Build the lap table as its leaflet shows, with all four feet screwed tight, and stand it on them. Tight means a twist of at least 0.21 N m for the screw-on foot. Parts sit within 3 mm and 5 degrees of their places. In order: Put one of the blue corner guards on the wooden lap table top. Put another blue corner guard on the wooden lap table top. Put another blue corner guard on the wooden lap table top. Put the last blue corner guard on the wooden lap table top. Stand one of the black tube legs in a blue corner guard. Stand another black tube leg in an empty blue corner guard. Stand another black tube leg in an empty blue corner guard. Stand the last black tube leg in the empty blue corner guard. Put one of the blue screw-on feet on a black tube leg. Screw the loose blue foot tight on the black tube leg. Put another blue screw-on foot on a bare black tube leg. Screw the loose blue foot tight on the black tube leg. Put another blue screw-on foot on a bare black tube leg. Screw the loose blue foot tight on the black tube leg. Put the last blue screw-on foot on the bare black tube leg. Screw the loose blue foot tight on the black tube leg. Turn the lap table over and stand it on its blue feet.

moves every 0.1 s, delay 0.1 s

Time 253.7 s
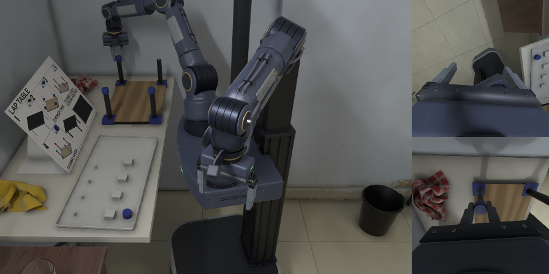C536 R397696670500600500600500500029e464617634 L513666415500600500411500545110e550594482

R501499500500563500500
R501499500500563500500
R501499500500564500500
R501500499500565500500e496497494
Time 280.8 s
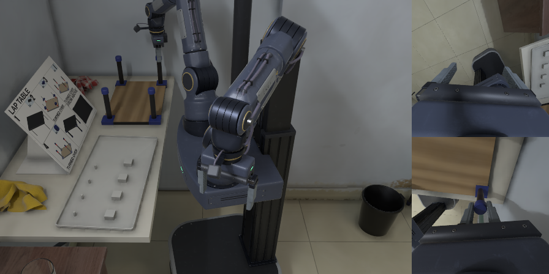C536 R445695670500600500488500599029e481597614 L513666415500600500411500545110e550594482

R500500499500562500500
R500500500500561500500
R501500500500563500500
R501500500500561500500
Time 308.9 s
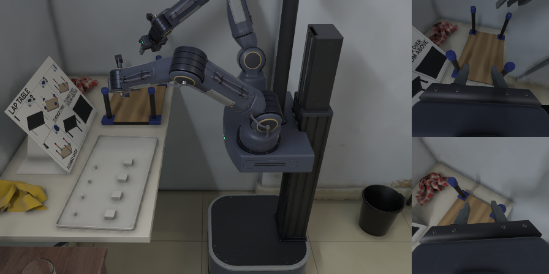C536 R430682663459572556580500559049e520596648 L422685583488557581599500514050e489618494

R454525501 L462523501
R454525500 L463523500
R458523501500501501500 L467521500
R466518501 L475517500
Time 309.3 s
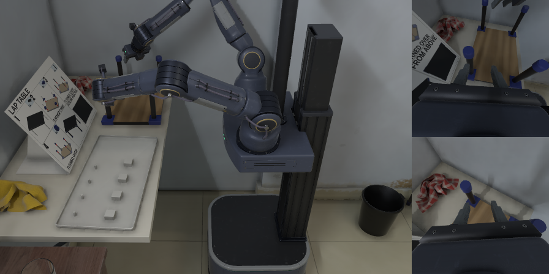C536 R411693664459572556581499559049e501605646 L406695584489557582599500513050e478631500

R476512500 L482512500
R489505499 L492505500
R497500499 L498501500
hold
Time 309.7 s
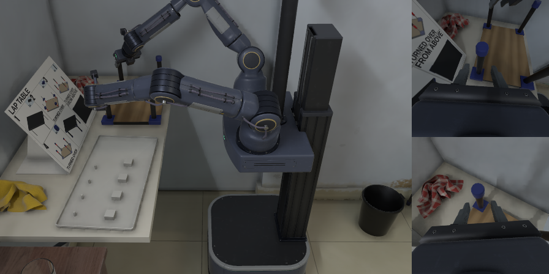C536 R402698665460572557581500558049e491612644 L399700584489557582599500513050e473639504

hold
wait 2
L501498499
R502499500
L502498500
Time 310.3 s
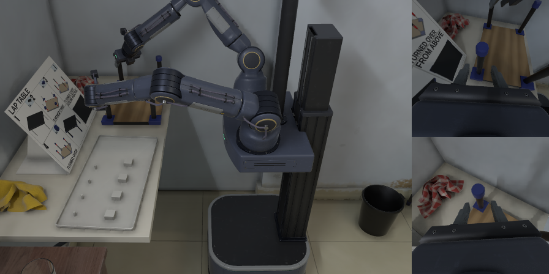C536 R402698665459572556581500559049e491612644 L399699584489557582599500513050e473639504

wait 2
R501499500
hold
R502502499500500499500
R504507498500500497500e496502495 L501499499
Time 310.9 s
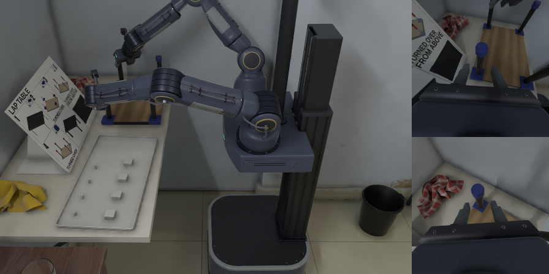C536 R402698665459572556581500559049e491612645 L400699584489557582599500513050e473638504

R506513497499499495500e494502488
R507516496498499494500e493501482
R509517495498500494500e493501477
R508515496499500495500e493501473 L501499500
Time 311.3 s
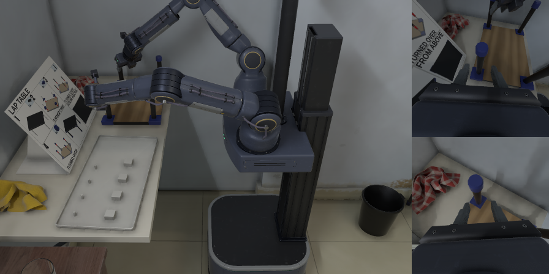C536 R404704663464576555580495559049e489613641 L400699584489557582599500513050e473638504

R507512498499500496500e494501470
R505507499e495501467
R502500500500501500500e497501465
R498493501500501502500e499501465
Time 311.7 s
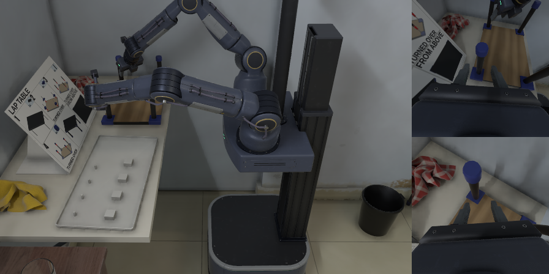C536 R406708663468578554580493559049e487612629 L400699584489557582599500513050e473638504

R495487502501500504500e501501467
R493482502502500506500e503501470
R493481501502500506500e503502474
R494481501502500506500e503502479
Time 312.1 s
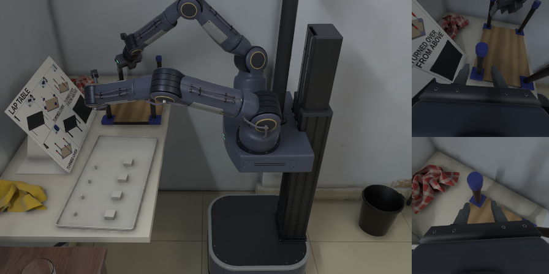C536 R404703663463575555581497559049e487612615 L400699584489557582599500513050e473638504

R495485501e502501485
R498490500501500503500
hold
R501499500
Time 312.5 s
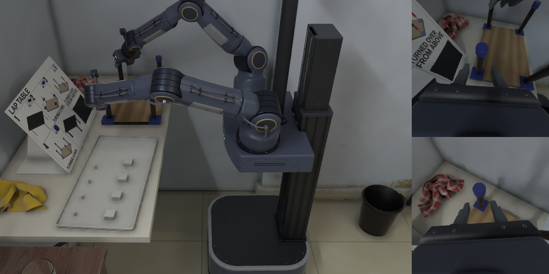C536 R402697664459572556581500559049e488612609 L400699584489557582599500513050e473638504

hold
hold
R497507505 L500505508
R493514511 L499510517
R490520515 L498515523
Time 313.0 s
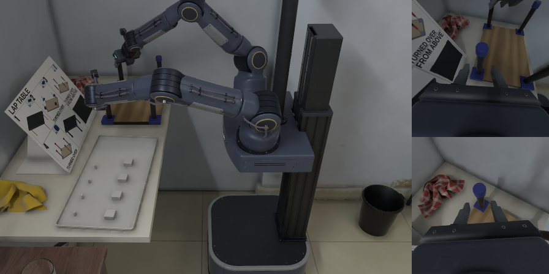C536 R401698664459572557581500559049e487613608 L399700585489557582599500514050e472639505

R489519515 L497515522
R491517513 L497513520
R492514511 L498510516
R496508506 L499506510
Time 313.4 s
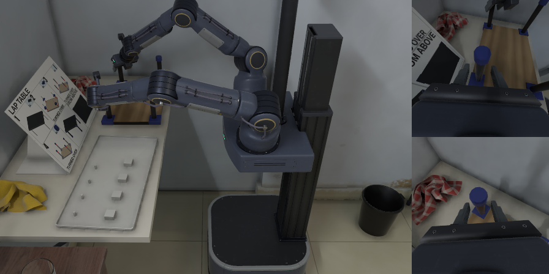C536 R397706671459572557581500559049e481620612 L398706594489557582599500513050e469644511

hold
R501499500
hold
R501499500500500500460 L501499499500500500460
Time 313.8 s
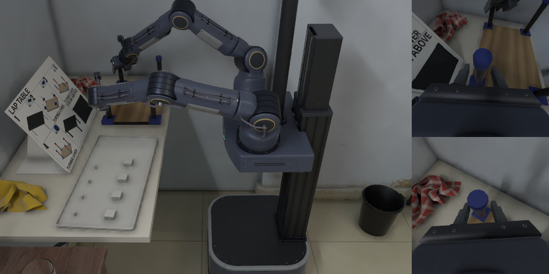C536 R396709672459572557581500559049e479622613 L398708597489557582599500513050e469646513

R501499499500500500460 L501499500500500500460
R501499499500500500460 L501499500500500500460
R501499500500500500460 L502499500500500500460
R501499500500500500472 L502499499500500500473
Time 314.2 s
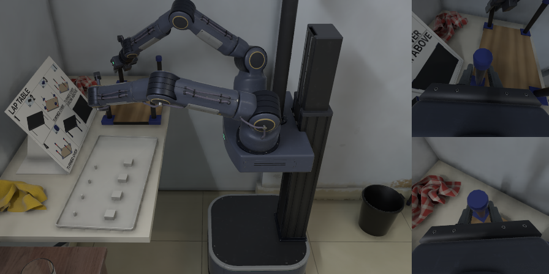C536 R396709672459572557581500559028e479622613 L398708597489557581599500513027e469646513

hold
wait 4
R501487500500500504500 L502488499500500504500
R502475500500500508500 L502476499500500508500
R503464500499499513500 L503465499500500513500
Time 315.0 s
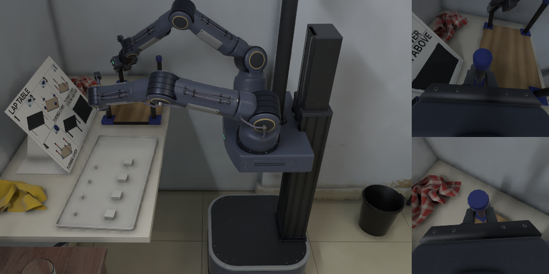C536 R396708672458571556581501559021e480621613 L398707597488557581599502513021e469645512

R505462500500499514500 L505464499499500514500
R506462500500500516500 L506463498499500515500
R507464500500500517500 L506464498499500516500
R508469500500500516500 L507467498500500517500
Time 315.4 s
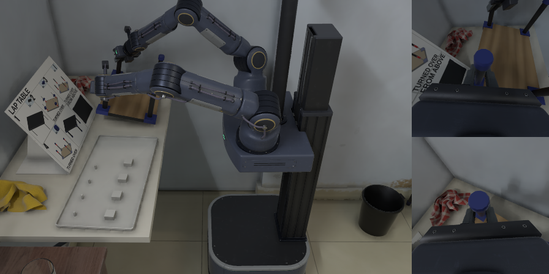C536 R397694672443561555578519559022e486615605 L399694597476553581596524513022e474635507

R509471500501500517500 L508469499500500517500
R509472501501501517500 L510471499500501516500
R510473501500501517500 L511472499500501516500
R511474502500501517500 L513474500500501517500
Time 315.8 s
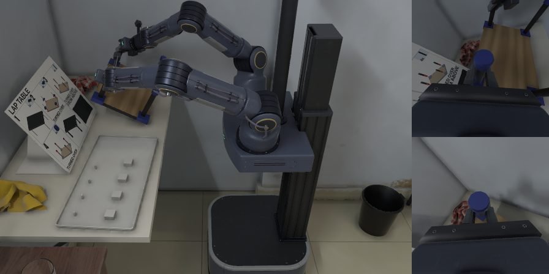C536 R400683672429545555571539559022e489618591 L401683597463546581587547513021e479629500

R512477501500501517500 L513477500500501517500
R513479501501501517500e496532471 L513479500499501517500
R513481501500501518500 L513481499499501517500
R513484501500501518500 L515483500500501517500
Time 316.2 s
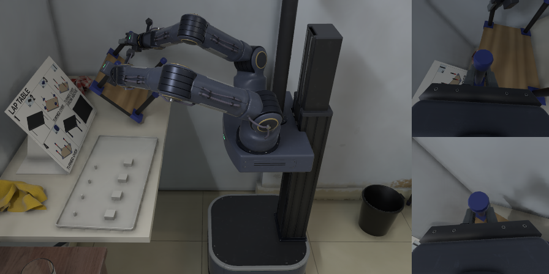C536 R404673672420526555559556559021e489626580 L406674597452535581572569513021e481630491

R514485502500501518500 L516486500500501517500
R514488502500501518500 L516489500499501517500
R515490502499502519500e493538486 L517491501499502518500
R515494501499502518500 L516494501499502517500e495536482
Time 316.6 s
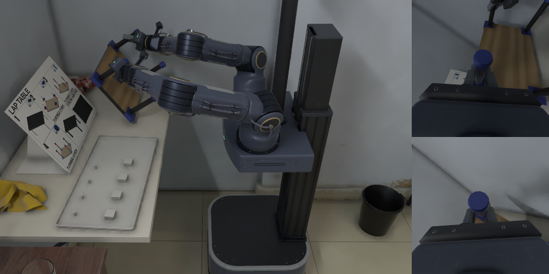C536 R409668672416504555542569559021e487638572 L411669597445522580552585513021e482636483

R516496501499501518500 L517496501500501518500e495539483
R516498502500500519500 L517498501500501518500e495540487
R517501502500500519500 L517501502499501518500
R517503502499501519500 L516503502499501518500
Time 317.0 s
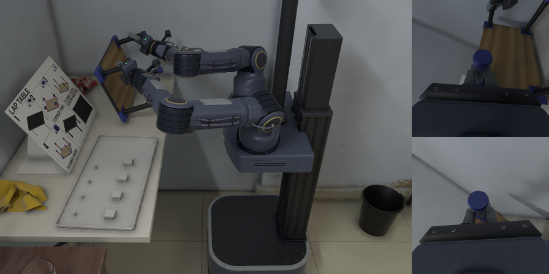C536 R415667672419483556524578558021e484653568 L417668597441507581529595512021e480650477

R517505502499501519500 L517505502499501519500
R517508502499500519500 L517508501499501519500e499544494
R516510502500500518500e493527504 L516510501500501518500e499539497
R514513502500500516500e491516509 L513513501500501515500e501535498
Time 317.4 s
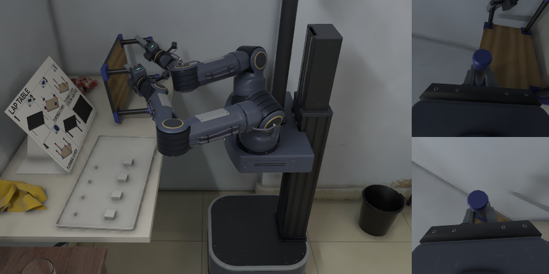C536 R422670673426464556504582558022e482667568 L423671597442493581504599511021e478666474

R510513502500500512500e492510509 L509514500500500511500e502532498
R506508501 L506509500500500507500
L503503499
R500501501499499501500
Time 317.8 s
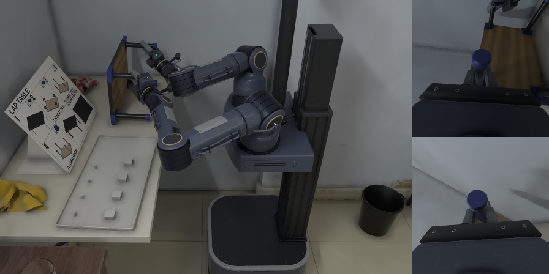C536 R426675673433452556492581559022e480672570 L427677597444484581489599513021e479678474

hold
R501502501499499501529 L500499500499499501529
hold
hold
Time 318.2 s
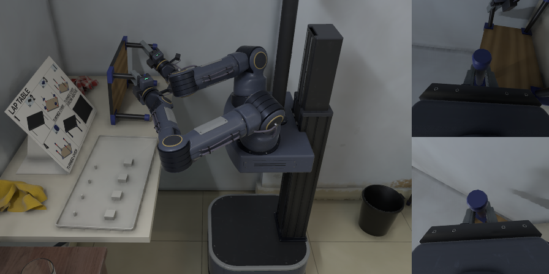C536 R426675673433452557491581558022e480672570 L427677597444484581489599512021e479678474

L500498500500500501500
hold
hold
hold
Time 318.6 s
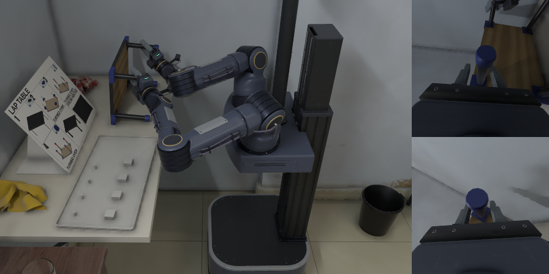C536 R426676673433452556491581558050e480672570 L427676597444483581488599512050e479678474

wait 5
L501500501
hold
hold
hold
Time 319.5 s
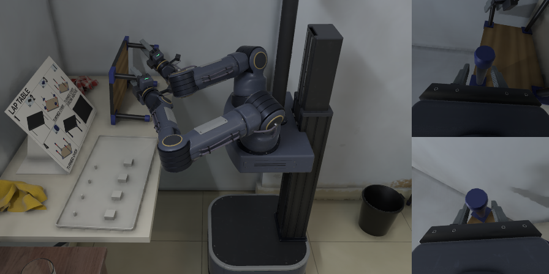C536 R426676673433452556490581558051e480672570 L427677597444483581488599512050e479678474

R510505493e502498496 L505501495
R519511485500500499500e506491494 L509502490
R523513477498500495500e514484486 L514503483
R517507473496500490500 L517503480
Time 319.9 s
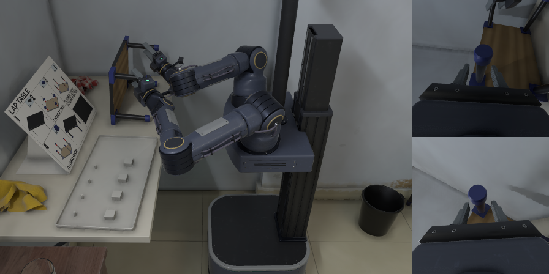C536 R431679669432453556491581558051e481671569 L429678594444483581488599512050e481679472

R501493471491501480500 L519504477
R486478470487502471504 L519503476
R480470470484502466500 L517500475
R481472471485502466500 L515498477e526508478
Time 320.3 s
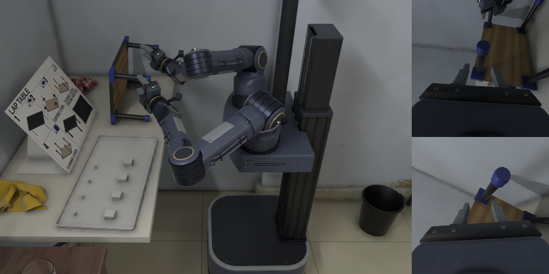C536 R427673655423491563524588541051e501636560 L437679582444483581488599512050e491681460

R483476473486502468500e556436513 L513496479
R484482474486501470500 L512496481
R484487473486500471500 L511495481
R484492471486501470500e499503498 L511494480
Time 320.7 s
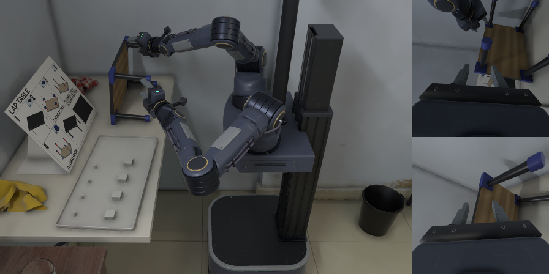C536 R420666646428531562556579525055e517620562 L441678575444483581488599512050e498683454

R485496470486502468500e484497510 L511493478
R486499473485503467500e470491523 L512492477
R486503471484502466500e459493531 L513491476
R487503470484501466500e451497538 L512492477
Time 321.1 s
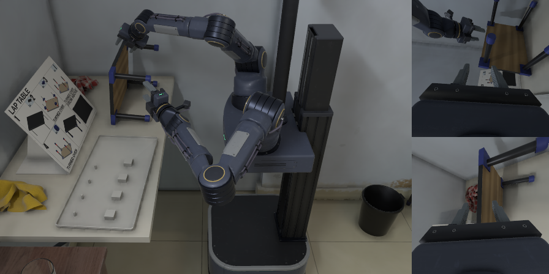C536 R413664634452570553585552509055e512620565 L444675565444484581488599512050e509685447

R489502471485501468500 L511493479
R492502477488501475500 L509494484
R495501485492501483500 L507495489
R498501492495500491500 L504497495
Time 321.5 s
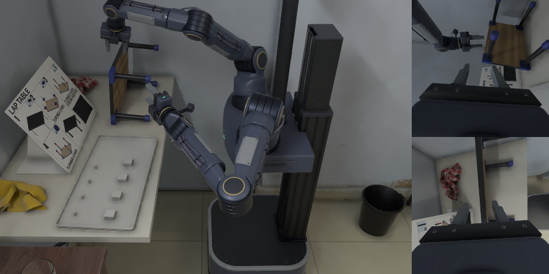C536 R408664623485592537599516501055e494620581 L448673556444484581488599512050e522691443

hold
hold
hold
hold
hold
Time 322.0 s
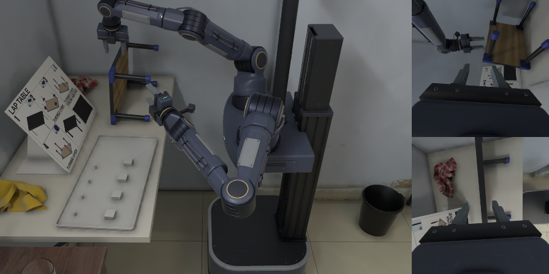C536 R407664621490593534599511500055e489622585 L448673555444483581488599512050e524693443

R501501502 L501499502
R502501503
L501499502
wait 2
R501501502
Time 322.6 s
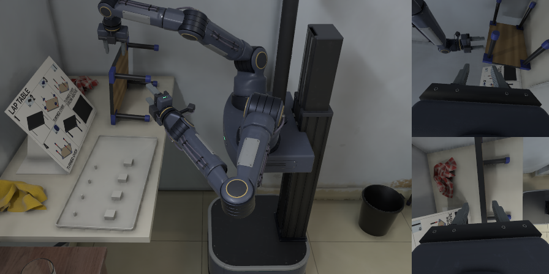C536 R407665622490593534599511500055e489622585 L448673556444483581488599512050e524693443

R502509506
R503519510
R501523511
R499523510
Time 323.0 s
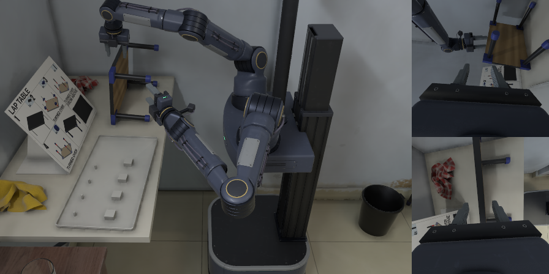C536 R408670624490593534599511500055e490622584 L448673556444483581488599512050e524693443

R497523510
R497523510
R498522509
R499519508
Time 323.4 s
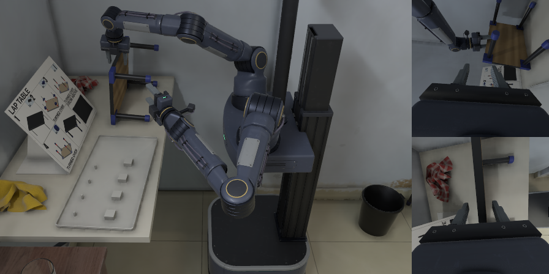C536 R406680628490593534599511500055e488624584 L448673556444483581488599512050e524693443

R500512505
hold
hold
hold
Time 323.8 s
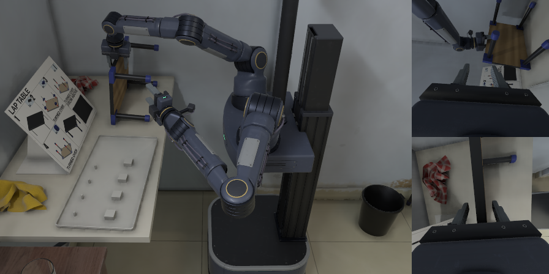C536 R406684629490593534599511500055e487626584 L448673556444483581488599512050e524693443

R501499501500500500460
R501499501500500500460
R501499501500500500460
hold
R501499501500500500460
R501500501500500500467
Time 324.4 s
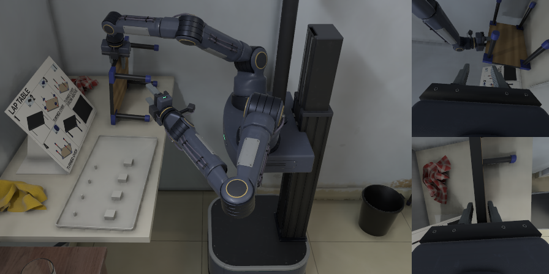C536 R406684629490593535599511500026e487626584 L448673556444483581488599512050e524693443

hold
hold
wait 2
R501489501500500504500e505496496
R502479502499500507500e513489495
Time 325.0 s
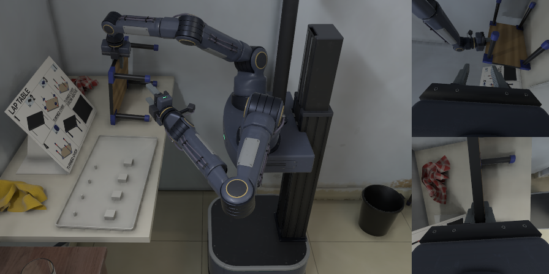C536 R406684629491593535600510500016e486626584 L448673556444483581488599512050e524693443

R505472502499499513500e523481491
R510471502500500516500
R513475500501501517500
R513474499500501517500
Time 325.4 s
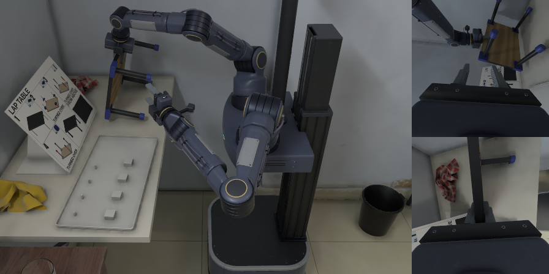C536 R408677630474591533596527501016e495620579 L448673556444483581488599512050e524692443

R513478500500500517500
R513482501500500518500
R514489501500500518500
R513491501500500519500
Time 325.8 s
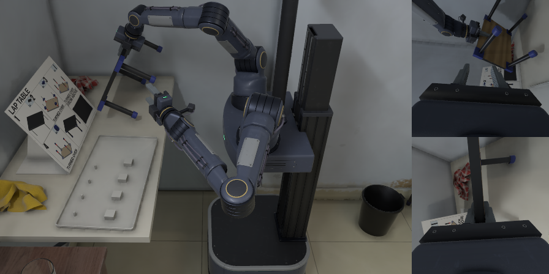C536 R412671630453582534587550500016e510612574 L448673556444483581488599512050e524693443

R513493501499501519500
R512495501499501518500
R512498501499500519500
R512501502500500519500
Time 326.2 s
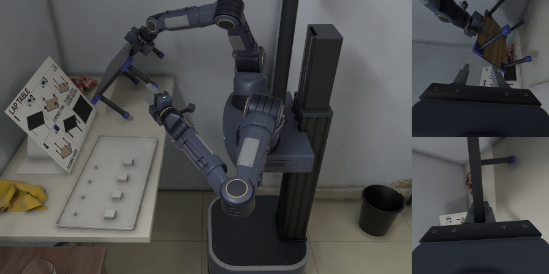C536 R417670629434567533571570500016e522606574 L448673556444483581488599512050e524693443

R513504503500501520500
R513506503500501520500
R512509503499500520500
R511506501499499520500
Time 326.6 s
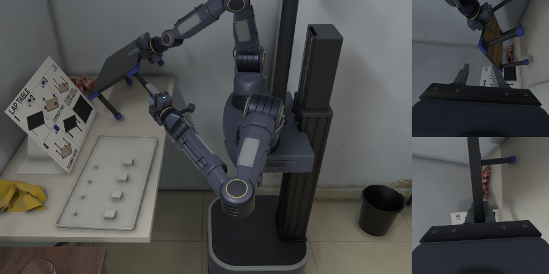C536 R422674630419548535551586501016e526595591 L448673556444483581488599512050e524693443

R511507499499499522500
R510509499499500522500
R511515500499500523500
R510517502500501522500
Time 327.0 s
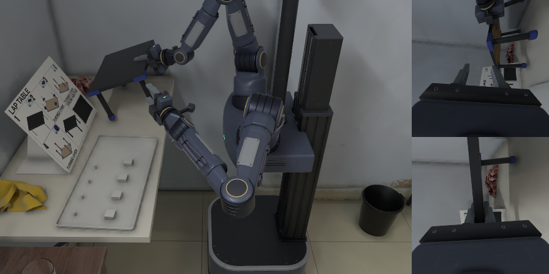C536 R426680630410527534528596499016e516595601 L448673556444483581488599512050e524692443

R509517502501501520500
R507516502501501517500
R505514501501500512500
R502510501
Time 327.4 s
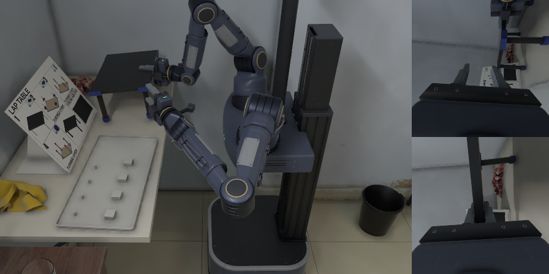C536 R430689630406506534506600499016e497611591 L448673556444483581488599512050e524692443

R501505501
R500501501
hold
hold
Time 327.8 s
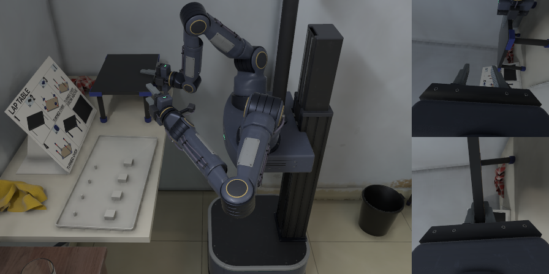C536 R430692630406500534500600500016e491618588 L448673556444483581488599512050e524693443

R500501501500500500539
hold
hold
hold
hold
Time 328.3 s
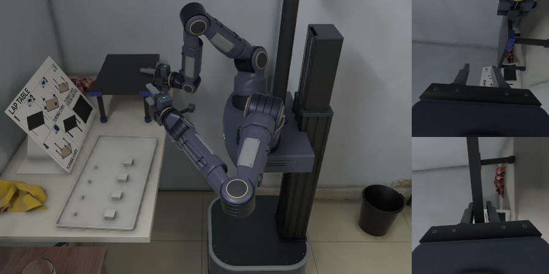C536 R430692630406500534500600500036e491618588 L448673556444483581488599512050e524693443

hold
hold
hold
R507499499
R519498496
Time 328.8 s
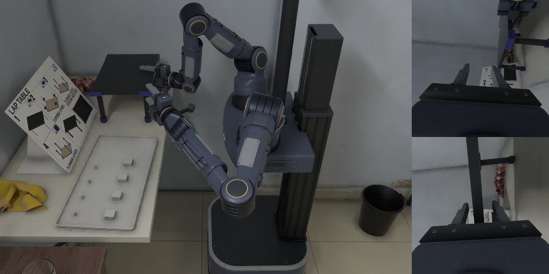C536 R430693630406500534500600500055e491618588 L448673556444483581488599512050e524693443

R531498492
R539499490e511501484
R543499488e513503480
R543499487e514504479
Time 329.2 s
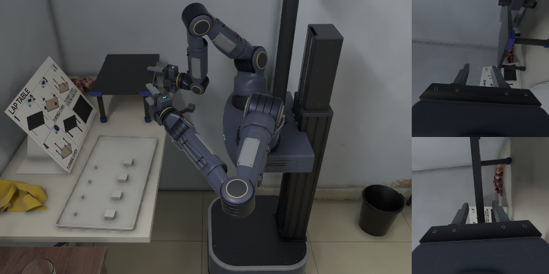C536 R441692626406501534501600500055e494617584 L448673556444483581488599512050e524693443

R539499488e513505480
R530499491
R520500495
R509500498
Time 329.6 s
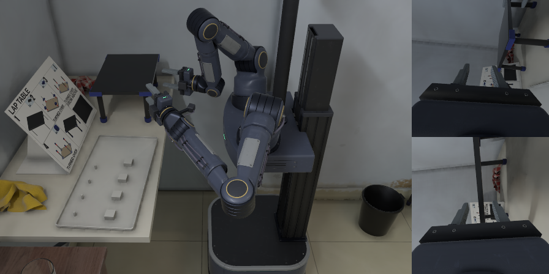C536 R456692620406500534501600500055e499619576 L448673556444483581488599512050e524693443

hold
hold
hold
hold
